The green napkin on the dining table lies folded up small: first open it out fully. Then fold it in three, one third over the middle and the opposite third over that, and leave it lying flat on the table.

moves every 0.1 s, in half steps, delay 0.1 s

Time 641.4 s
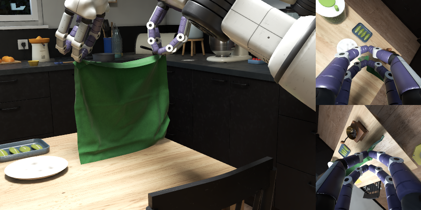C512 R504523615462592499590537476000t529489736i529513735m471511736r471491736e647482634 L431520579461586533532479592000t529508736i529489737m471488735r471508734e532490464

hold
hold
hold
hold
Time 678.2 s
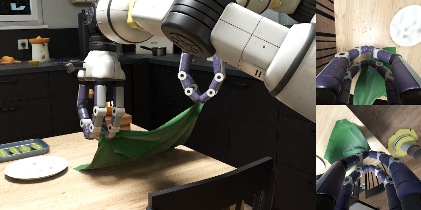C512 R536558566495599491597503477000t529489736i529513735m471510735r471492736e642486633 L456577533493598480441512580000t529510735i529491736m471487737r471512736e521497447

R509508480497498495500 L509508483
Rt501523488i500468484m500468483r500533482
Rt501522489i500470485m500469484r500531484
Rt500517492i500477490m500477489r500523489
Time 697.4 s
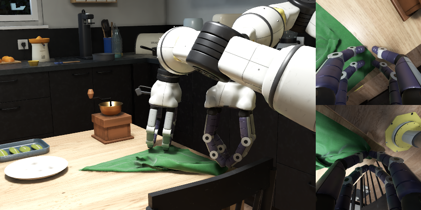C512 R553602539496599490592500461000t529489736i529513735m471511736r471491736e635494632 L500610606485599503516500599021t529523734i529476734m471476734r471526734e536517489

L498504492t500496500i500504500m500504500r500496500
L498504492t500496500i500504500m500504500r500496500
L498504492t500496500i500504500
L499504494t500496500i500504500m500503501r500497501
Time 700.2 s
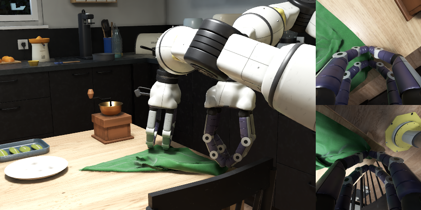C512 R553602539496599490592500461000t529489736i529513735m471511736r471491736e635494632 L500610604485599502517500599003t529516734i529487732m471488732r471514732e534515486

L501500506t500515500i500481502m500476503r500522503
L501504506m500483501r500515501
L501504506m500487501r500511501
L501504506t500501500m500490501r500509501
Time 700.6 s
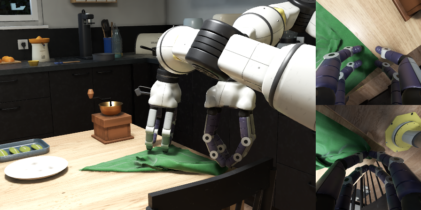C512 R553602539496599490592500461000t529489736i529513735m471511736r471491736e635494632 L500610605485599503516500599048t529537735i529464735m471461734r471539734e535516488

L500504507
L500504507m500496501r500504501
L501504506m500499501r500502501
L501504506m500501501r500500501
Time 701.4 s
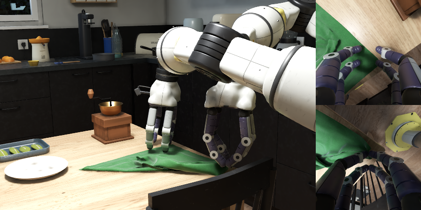C512 R553602539496599490592500461000t529489736i529513735m471511736r471491736e635494632 L500609607488599502517500599048t529537735i529463735m471458736r471541735e537518491

L499500494m500505499r500497500
R500500500 L498504497m500502499r500497499
L499508498
hold
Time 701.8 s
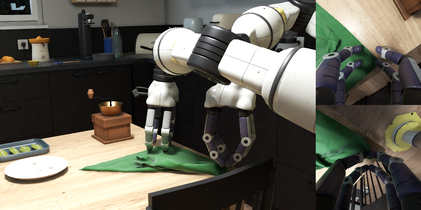C512 R553602539496599490592500461000t529489736i529513735m471511736r471491736e635494632 L500610607490599502517500599048t529537735i529463735m471464735r471538735e536519490

hold
L500506500
hold
Lt500495500i500506500m500504501r500494500
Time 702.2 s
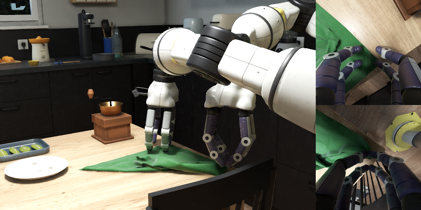C512 R553602539496599490592500461000t529489736i529513735m471511736r471491736e635494632 L500610607490600502517499599048t529537735i529463735m471464734r471538735e536519490

L499504498m500504500
Lt500495500m500505500
L499504498t500495500i500506500m500505500r500495500
L501504497t500495500i500506500m500505500r500495500
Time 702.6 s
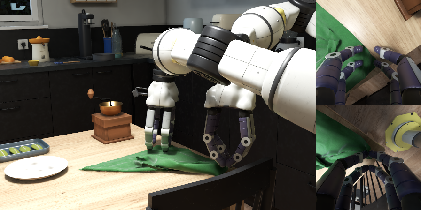C512 R553602539496599490592500461000t529489736i529513735m471511736r471491736e635494632 L500610606490600502517500599037t529532735i529469735m471467734r471532735e536519490

Lt500495500i500506500m500505500r500495500
L499504498t500495500i500506500m500505500r500495500
L498504497t500495500i500506500m500505500r500495500
Lt500495500i500506500m500505500r500495500
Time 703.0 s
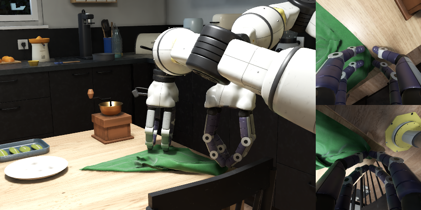C512 R553602539496599490592500461000t529489736i529513735m471511736r471491736e635494632 L500610606490599502517500599023t529525735i529476735m471472734r471527735e536519490

L499504498t500495500i500506500m500505500r500495500
L499504498t500495500i500506500m500505500r500495500
L500504496t500495500i500506500m500505500r500495500
Lt500495500i500506500m500505500r500495500
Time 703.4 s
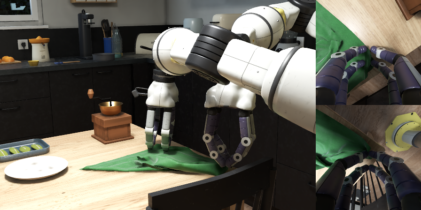C512 R553602539496599490592500461000t529489736i529513735m471511736r471491736e635494632 L500610605490599502517500599009t529518735i529484735m471477734r471521734e535518489

L499504498t500495500i500506500m500505500r500495500
L499504498t500495500i500506500m500505500r500495500
L498504497t500495500i500506499m500505500r500495500
Lt500495500i500506499m500505500r500495500
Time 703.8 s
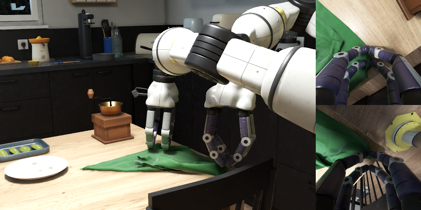C512 R553602539496599490592500461000t529489736i529513735m471511736r471491736e635494632 L500610604490599502517500599000t529513735i529490735m471482734r471516734e535518488

Lt500494499m500505500r500495500
Lt500493499m500505500r500495500
Lm500505500r500495500
Lm500506500r500494500
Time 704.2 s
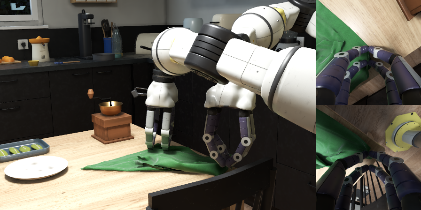C512 R553602539496599490592500461000t529489736i529513735m471511736r471491736e635494632 L499610604490599502517500599000t529510736i529489737m471486735r471512735e534518488

Lt500496498i500506498m500503499r500497499
Lt500487494i500519492m500515493r500485493
Lt500479490i500530485m500527487r500473486
Lt500473487i500538480m500535482r500466482
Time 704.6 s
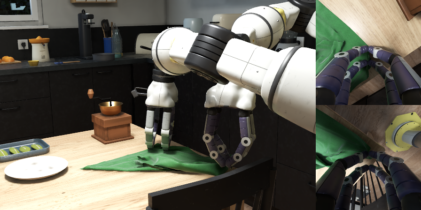C512 R553602539496599490592500461000t529489736i529513735m471511736r471491736e635494632 L499610604490600502517500599000t529509736i529489737m471486735r471511735e534518488

Lt500474487
hold
hold
hold
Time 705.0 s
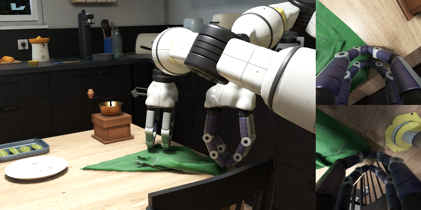C512 R553602539496599490592500461000t529489736i529513735m471511736r471491736e635494632 L500610604490600502517500599000t529508735i529490736m471487735r471511735e534518488

hold
hold
hold
hold
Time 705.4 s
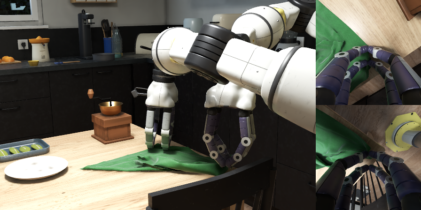C512 R553602539496599490592500461000t529489736i529513735m471511736r471491736e635494632 L500610604490600502517500599000t529508735i529490736m471487735r471511735e534518488

hold
hold
hold
hold
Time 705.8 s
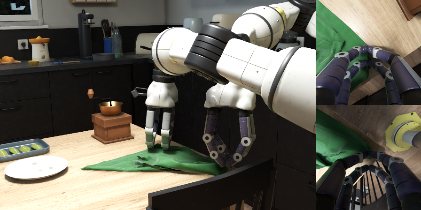C512 R553602539496599490592500461000t529489736i529513735m471511736r471491736e635494632 L500610604490600502517500599000t529508735i529490736m471487735r471511735e534518488

hold
hold
hold
hold
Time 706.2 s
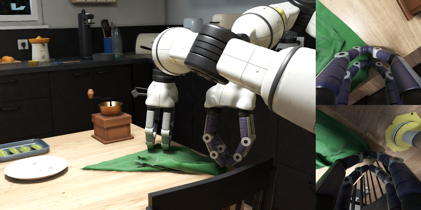C512 R553602539496599490592500461000t529489736i529513735m471511736r471491736e635494632 L500610604490600502517500599000t529508735i529490736m471487735r471511735e534518488

hold
hold
hold
hold
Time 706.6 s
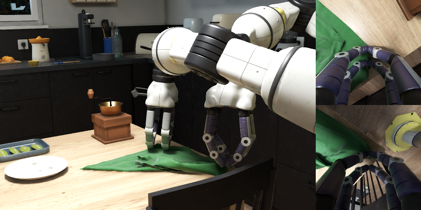C512 R553602539496599490592500461000t529489736i529513735m471511736r471491736e635494632 L500610604490600502517500599000t529508735i529490736m471487735r471511735e534518488

hold
hold
hold
hold
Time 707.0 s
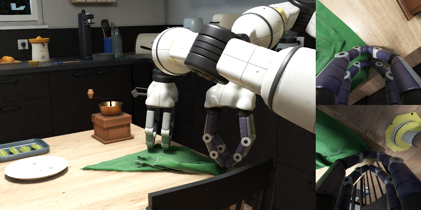C512 R553602539496599490592500461000t529489736i529513735m471511736r471491736e635494632 L500610604490600502517500599000t529508735i529490736m471487735r471511735e534518488

hold
R500484500500498500500 L497486495498498501500
R501468497500494500500 L491466489498496501500
R502454496500490500500t500515494i500480492m500480491r500521491 L484446482501492502500
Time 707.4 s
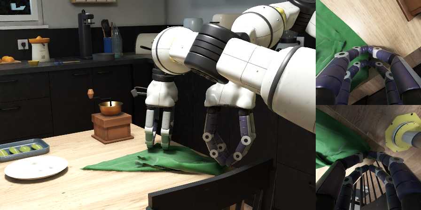C512 R553600539496599490593500462000t529489736i529513735m471511736r471491736e635493632 L499608603490599501516501599000t529508735i529490736m471487735r471511735e535518488

R501448495502488499500 L478438476500488500500r500466482
R502442496502484499500t500517492i500477490m500476489r500524488 L471430468500484500500
R505440492499482498500t500519491i500474488m500473487r500527486e508482493 L471430464499484498500
R504460495500488500500t500521490i500471486m500470485r500530484e506486494 L480452475500490500500
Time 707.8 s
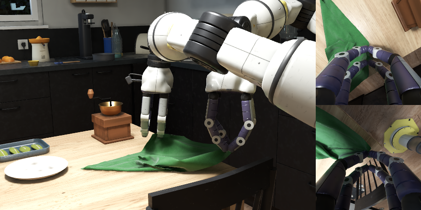C512 R554588538497599490596500473000t529489736i529513735m471511736r471491736e637490631 L494594597489599501506500600000t529508735i529490736m471487735r471511735e534511484

Rt500523488i500468484m500467483r500533482 L495486491499496498500
R498504501t500525487i500465482m500464481r500536480
R498502501499500498500t500523488i500468484m500467483r500532482
Rt500518492i500476489m500475488r500525488
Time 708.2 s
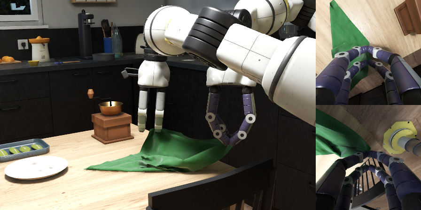C512 R554585538497599490597500476000t529489736i529513735m471510736r471492736e638489631 L492590595490600500503500600000t529508735i529490736m471487735r471511735e533508481

Rt500513494i500482493m500482492r500518492
hold
R500502500m500481492 L498502501
R500502500r500519491 L498502501
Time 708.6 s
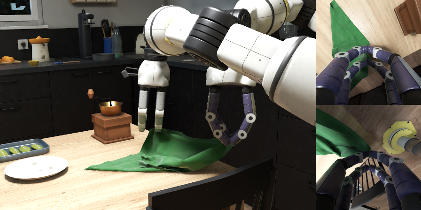C512 R554585538497599490597500476000t529489736i529513735m471511736r471491736e638489631 L492590595490599500503500600000t529508735i529490736m471487735r471511735e534508482

R498502501
hold
hold
hold
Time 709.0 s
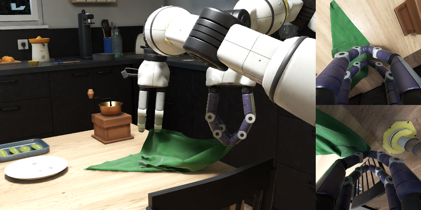C512 R554585538498599490597500476000t529489736i529513735m471511736r471491736e638489631 L492590595490599500503500600000t529508735i529490736m471487735r471511735e534509482

hold
hold
hold
hold
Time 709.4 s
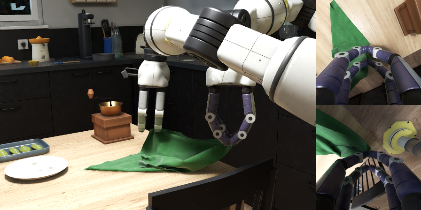C512 R554585538497599490597500476000t529489736i529513735m471511736r471491736e638489631 L492590595490599500503500600000t529508735i529490736m471487735r471511735e534509482

hold
hold
hold
hold
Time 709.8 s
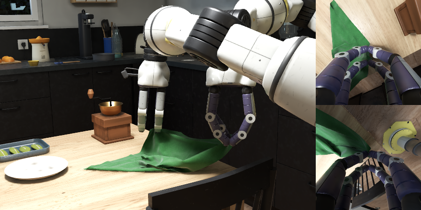C512 R554585538497599490597500476000t529489736i529513735m471511736r471491736e638489631 L492590595490599500503500600000t529508735i529490736m471487735r471511735e534509482

hold
hold
hold
hold
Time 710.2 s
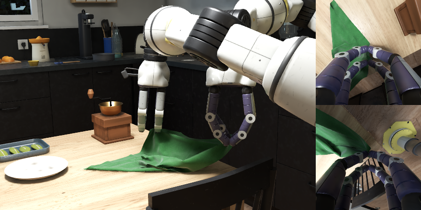C512 R554585538497599490597500476000t529489736i529513735m471511736r471491736e638489631 L492590595490599500503500600000t529508735i529490736m471487735r471511735e534509482

hold
hold
hold
hold
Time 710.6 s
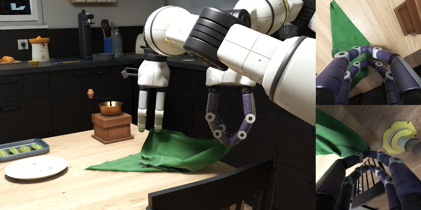C512 R554585538497599490597500476000t529489736i529513735m471511736r471491736e638489631 L492590595490599500503500600000t529508735i529490736m471487735r471511735e534509482

hold
hold
hold
hold
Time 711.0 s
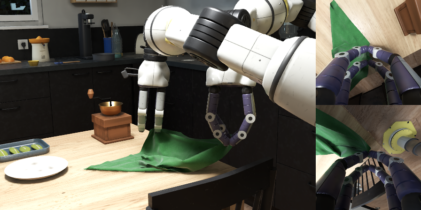C512 R554585538497599490597500476000t529489736i529513735m471511736r471491736e638489631 L492590595490599500503500600000t529508735i529490736m471487735r471511735e534509482

hold
hold
hold
hold
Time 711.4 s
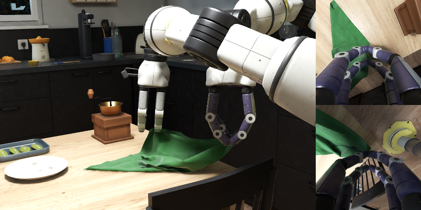C512 R554585538497599490597500476000t529489736i529513735m471511736r471491736e638489631 L492590595490599500503500600000t529508735i529490736m471487735r471511735e534509482

hold
hold
hold
hold
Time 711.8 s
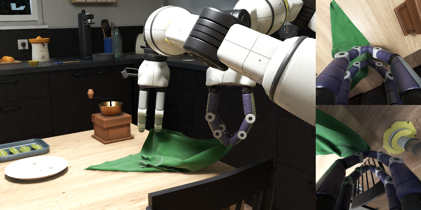C512 R554585538497599490597500476000t529489736i529513735m471511736r471491736e638489631 L492590595490599500503500600000t529508735i529490736m471487735r471511735e534509482

hold
hold
hold
hold
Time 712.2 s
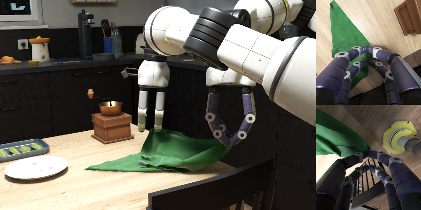C512 R554585538497599490597500476000t529489736i529513735m471511736r471491736e638489631 L492590595490599500503500600000t529508735i529490736m471487735r471511735e534509482

hold
R504470495500490500500 L485466476500490500500
R506440491500478500500 L471432452500480500500
R508426490502474499500t500516493i500479491m500478490r500522490 L464412437500476500500e496450455
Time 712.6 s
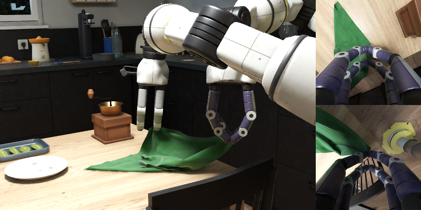C512 R554581538498599489598500481000t529489736i529513735m471511736r471491736e638489631 L490586592489599499498501600000t529508735i529490736m471487735r471511735e533507481

R508432490502474499500t500518492i500476489m500475488r500525488 L467420438500476500500
R509438492500472500500t500520491i500472487m500472486r500528486 L469428437499476498500
R508438490500472500500t500522489i500469485m500469484r500531483 L470428432499476498500
R510434489501470497500t500525488i500467483m500466482r500534481 L472426426499474498500
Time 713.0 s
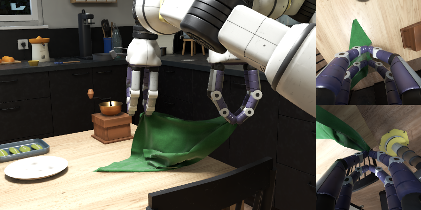C512 R556566536499599489600501502000t529489736i529513735m471511736r471491736e639486629 L483569579489599499480499598000t529508735i529490736m471487735r471511735e532497470

R512438488501470497500t500526487i500465482m500464481r500536480e496484479 L474428422497472499500
R511444491502472499500 L478436422497472499500
R512442493502470499500 L485436420497472499500
R510442489501470497500 L485434413497472499500e503458442
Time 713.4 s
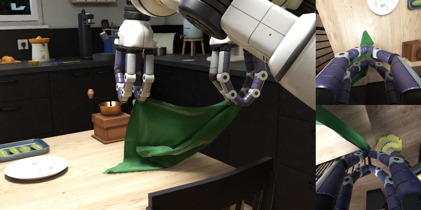C512 R559552534502599490597501524000t529489736i529513735m471510736r471492736e639483626 L478554562490599497460499592000t529508735i529490736m471487735r471511735e530489458

R510446489501470497500 L487438412499472498500e500460439
R511450491502468499500 L495442414498472497500e502466438
R511450491502468499500 L496444409496472498500e504466437
R513452490500468500500 L501446408496472498500e506470436
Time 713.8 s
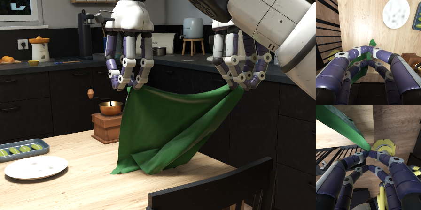C512 R561540532504599491588501547000t529489736i529513735m471510736r471492736e638481623 L476541543491599495442499581000t529508735i529490736m471487735r471511735e530480443

R511454491500468500500 L504448406498470497500e507470430
R511456491502468499500 L511454409498470497500
R511456491501468497500 L513454406496470498500
R511460491501466497500e500480472 L519456404496470498500
